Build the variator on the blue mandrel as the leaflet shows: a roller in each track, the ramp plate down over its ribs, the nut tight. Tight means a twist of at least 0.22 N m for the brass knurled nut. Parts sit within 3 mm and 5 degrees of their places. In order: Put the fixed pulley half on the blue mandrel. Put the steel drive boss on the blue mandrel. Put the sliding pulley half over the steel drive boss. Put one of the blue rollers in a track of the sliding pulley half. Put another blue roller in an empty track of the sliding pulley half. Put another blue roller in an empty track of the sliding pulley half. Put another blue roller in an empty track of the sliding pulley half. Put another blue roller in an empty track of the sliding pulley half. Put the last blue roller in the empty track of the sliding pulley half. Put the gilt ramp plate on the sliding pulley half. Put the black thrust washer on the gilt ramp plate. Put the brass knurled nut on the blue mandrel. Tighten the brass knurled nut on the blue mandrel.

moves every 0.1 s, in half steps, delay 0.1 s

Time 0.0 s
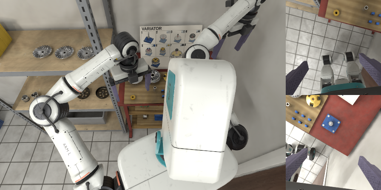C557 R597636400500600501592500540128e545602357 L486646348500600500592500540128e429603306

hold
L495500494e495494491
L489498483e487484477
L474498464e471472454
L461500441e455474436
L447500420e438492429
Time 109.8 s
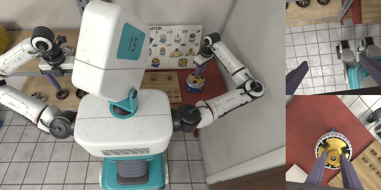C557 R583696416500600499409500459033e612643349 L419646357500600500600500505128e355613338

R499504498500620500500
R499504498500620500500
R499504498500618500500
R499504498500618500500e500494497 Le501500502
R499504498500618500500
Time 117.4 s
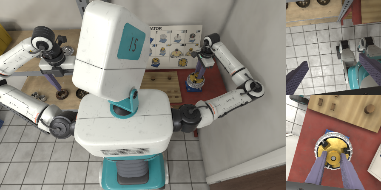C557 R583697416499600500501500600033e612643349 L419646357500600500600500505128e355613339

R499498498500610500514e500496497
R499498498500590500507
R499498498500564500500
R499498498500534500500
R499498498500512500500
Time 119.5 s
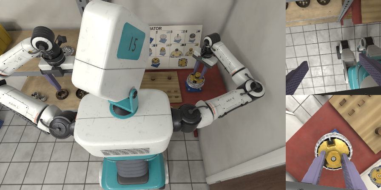C557 R583696415499600499421500562040e612643348 L419646357500600500600500505128e355613339

R500500500500386500500
R498500501500386500500
R500500500500388500500
R500500500500388500500e502494499 Le500502500
R500500500500386500500
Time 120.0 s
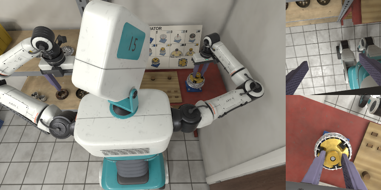C557 R583696416501600499408500461040e612643349 L419646357500600500600500505128e355613339

R500498500500386500500
R500500500500386500500
R500500500500386500500
R500500500500386500500
R500500500500386500500
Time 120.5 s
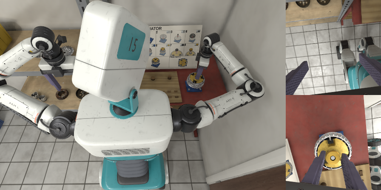C557 R583696416501600500491500400040e612643349 L419646357500600500600500505128e355613339

R501500502500388500500
R503500500500388500500e501496502
R500502500500386500500
R499502498500386500500
R499500498499386498500
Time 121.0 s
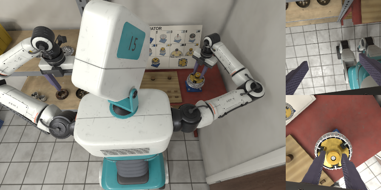C557 R583696417500600501583500445040e613643348 L419646357500600500600500505128e355613339

R500500500499390498500
R500500500500410500500
R500500500500436500460
R500500500500466500500
hold
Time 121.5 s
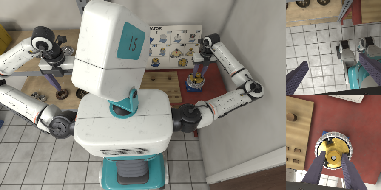C557 R582696416500600501599500513040e612644348 L419646357500600500600500505128e355613339

hold
R500500500500500500500
hold
R498500501500504500500
R498500501500524500500e502492499 Le502500499
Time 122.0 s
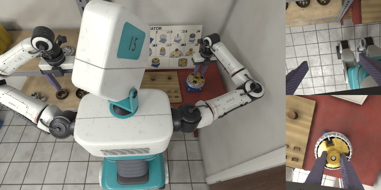C557 R582696416500600501599500512033e612644349 L419646357500600500600500505128e355613339

R498500501500548500500
R498500501500578500500
R498500501500602500500
R500498500500612500500
R500498500500614500500
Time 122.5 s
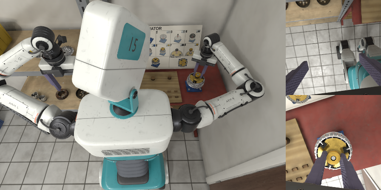C557 R583696417501600501580500440033e612643349 L419646357500600500600500505128e355613338

R500498500500614500500
R500498500500614500500
R500498500500614500500e501496502
R500498500500614500500
R500498500500614500500
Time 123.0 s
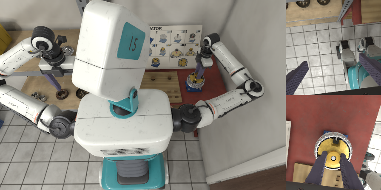C557 R583697417501600500486500401033e612643349 L419646357500600500600500505128e355612338

R500500497500614500500
R500498497500614500500
R500498497500614500500
R500498497500614500500e502494499 Le502500499
R500498497500614500500
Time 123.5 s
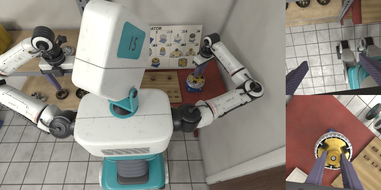C557 R583697416500600499406500466033e612643349 L419646357500600500600500505128e355612338

R499498496500614500500
R499498496500614500500
R499498496498614501500
R499498496498614501500
R498498497498614501500
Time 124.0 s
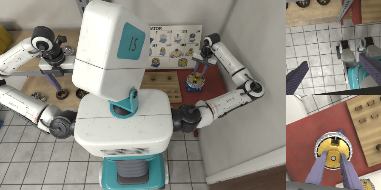C557 R583697416499600500425500566033e612644348 L419646357500600500600500505128e355612338

R498498497498612501500e500494500 Le501500502
R498498497498612501500
R498498497500614500500
R496498498500614500500
R496498498500610500514
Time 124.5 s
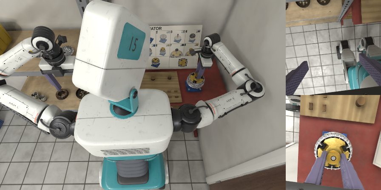C557 R582697416499600500523500597033e612643348 L419646357500600500600500505128e355613338

R496498498500590500507
R497498500500564500500
R497496500500534500500
hold
hold
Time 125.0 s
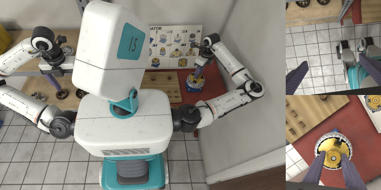C557 R582696416500600501567500574040e612643349 L419646357500600500600500505128e355613338

R500502500
hold
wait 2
R500500500500476503500
R500500500500450503500
R500500500500422500500e500494500 Le501500502
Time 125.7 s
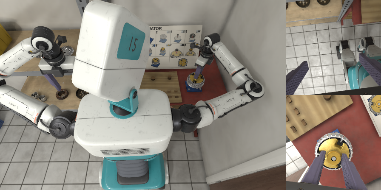C557 R582696416498600500552501585040e612644348 L419646357500600500600500505128e355613338

R500500500500398500500
R500500500500388500500
R499500498500386500500
R499500498500386500500
R500500500500386500500
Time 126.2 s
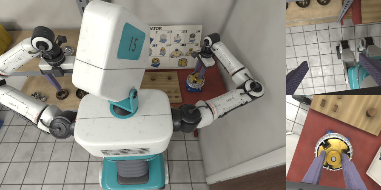C557 R582696415499600499455501589040e612643349 L419646357500600500600500505128e355613338

R501500502500386500500
R501500502500386500500e503496498
R502500499500388500500
R500500500501388502500
R500500500501386502500
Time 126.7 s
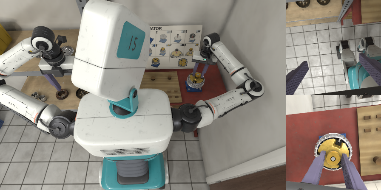C557 R583696415500600498400500503040e612643349 L419646357500600500600500505128e355612338

R500500500500386500500
R500500500500386500500
R500500500500386500500
R500500500500386500500e502494496 Le502500499
R500500500500386500500
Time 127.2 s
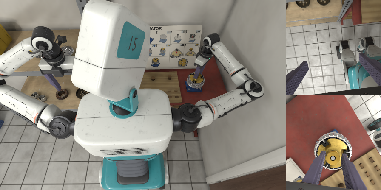C557 R583697416502600499450500413040e612643349 L419646357500600500600500505128e355612338

R500498500500386500500
R502500499500388500500
R500500500500388500500
R500500500500386500500
R500500500500386500500
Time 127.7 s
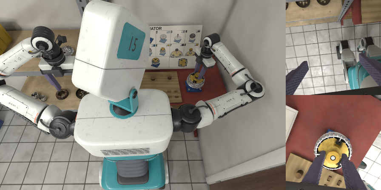C557 R583696417501600501552501415040e613644348 L419646357500600500600500505128e355612338

R500500500500386500500
R500500500500386500500e501496502
R500500500500390500500 Le501504504
R500500500500410500500
R500500500499436498460
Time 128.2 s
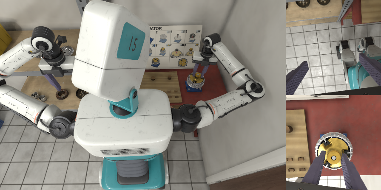C557 R582696416499600501600501498040e613644348 L419646357500600500600500505128e355613339

R500500500500466500500
hold
hold
R497500500500500500500
hold
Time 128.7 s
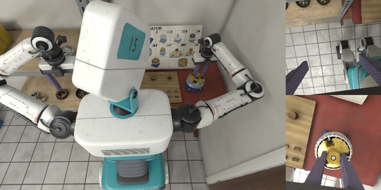C557 R582696416499600501599501513033e613644348 L419646357500600500600500505128e355613339

R497500500500504500500
R498500501500524500500
R498500501500550500500e501494502
R498500501500580500500
R498498501500602500500
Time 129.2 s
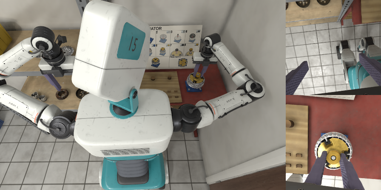C557 R583696417500600502597501477033e613643348 L419646357500600500600500505128e355612339

R500498500500610500500
R500498500500614500500
R501500502500614500500
R501500502500614500500e500494503 Le502500499
R501500502500614500500
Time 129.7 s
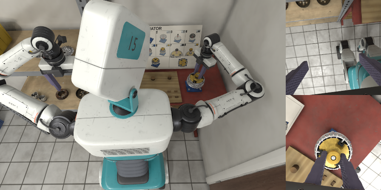C557 R583696417501600501528501404033e612643348 L419646357500600500600500505128e355613338

R501500502500614500500
R502498499500614500500
R502498499500614500500
R502498499500614500500
R502498499500614500500
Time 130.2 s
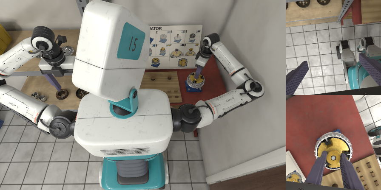C557 R583696416502600500429501430033e612644349 L419646357500600500600500505128e355613338

R500498497500614500500e500494500 Le501500502
R500498497500614500500
R499498496500614500500
R499498496500614500500
R499498496498614501500
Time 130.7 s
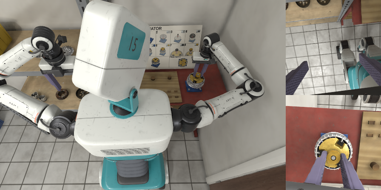C557 R583697416500600499404501529033e612643349 L419646357500600500600500505128e355613339

R499498496498614501500
R498498497500612500500
R498498497500612500500e502494496 Le501500502
R498498497501614502500
R498498497501614502500
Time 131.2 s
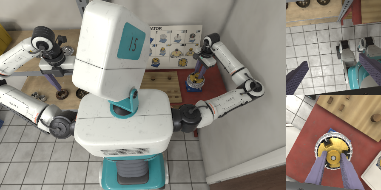C557 R583697416499600500480500598033e612643349 L419646357500600500600500505128e355613339

R498498497501614502500
R498498497500610500514
R498498497500590500507
R497498500500564500500
R497498500501534502500
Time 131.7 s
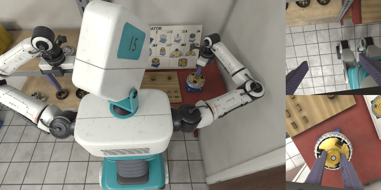C557 R582697416499600500564500577034e612643348 L419646357500600500600500505128e355613339

hold
hold
hold
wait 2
R500500500499476498500
R500500500499450498500
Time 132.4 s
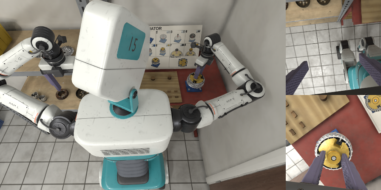C557 R582696416499600501566500575040e612643348 L419646357500600500600500505128e355613339

R500500500499420498500
R500500500500398500500e500494500 Le501500502
R500500500500388500500
R500498500500386500500
R499500498500386500500
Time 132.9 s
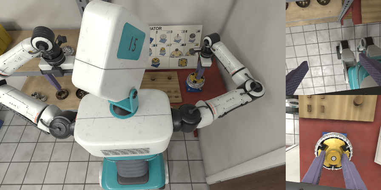C557 R582696416499600500485500599040e612643349 L419646357500600500600500505128e355613339

R500500500500386500500
R501500502500386500500
R501500502500386500500
R500500500500386500500e500494497 Le501500502
R499500498500386500500
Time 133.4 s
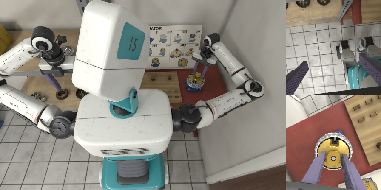C557 R583696415500600499406501534040e612643349 L419646357500600500600500505128e355613339

R500500500500388500500
R500500500500388500500
R500500500500386500500
R500500500500386500500
R500500500500386500500
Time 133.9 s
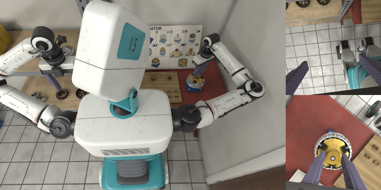C557 R583696416501600500425501434040e612643348 L419646357500600500600500505128e355613339

R500500500500386500500
R500500500500386500500e502494499 Le501500502
R500500500500386500500
R500500500500386500500
R500502500498390501500
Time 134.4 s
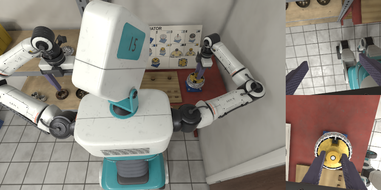C557 R583696416501600501523501403040e613643348 L419646357500600500600500505128e355613339

R500500500500412500500
R498500501500436500460
R500500500500464500500
hold
R500500500
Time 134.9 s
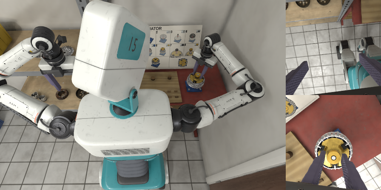C557 R583696417500600501575501434040e613643348 L419646357500600500600500505128e355613339

hold
hold
R500500500500506500500
R500500500500532500500
R500500500500564500500
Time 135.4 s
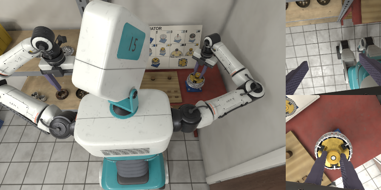C557 R583696417500600501572501431033e613644348 L419646357500600500600500505128e355613339

R500500500500592500500
R500500500500610500500
R500500500500616500500e500494500 Le501500502
R500500500500618500500
R502500499500618500500
